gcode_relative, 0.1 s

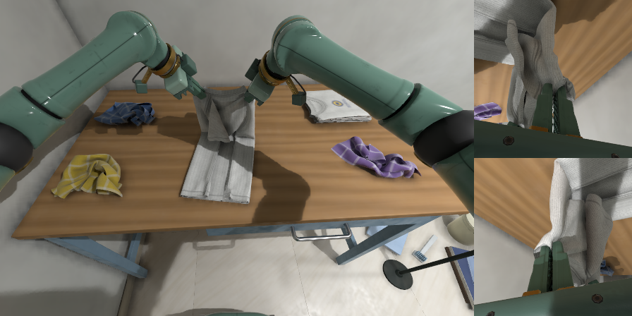R 653 -37 984, 50 32 -80, -83 45 -33, 3. L 670 102 985, 40 -43 -81, 91 23 33, 4. Base. Head 0 50. Camera 179 0 1285, 64 0 -77, 0 -100 0

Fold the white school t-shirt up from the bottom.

T1 G91 G1 X-15.0 Y2.0 Z-2.2 A0.2 B-0.7 C-0.2 S3.8
T2 G91 G1 X-14.2 Y1.7 Z-2.5 A0.0 B-1.0 C0.1 S0.0
